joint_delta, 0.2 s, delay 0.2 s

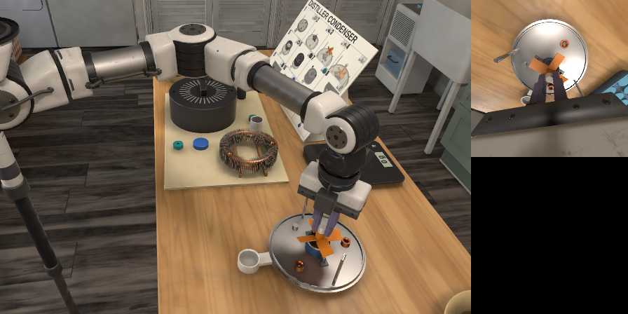R joints -24 94 91 81 87 89 73, 809 -165 85, 1 0 -100, 76 -65 1, 15. Torso joints 687. Base. Camera 560 -615 632, 12 77 -63, 99 -12 5

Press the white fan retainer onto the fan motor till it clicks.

R499501499501496503500514
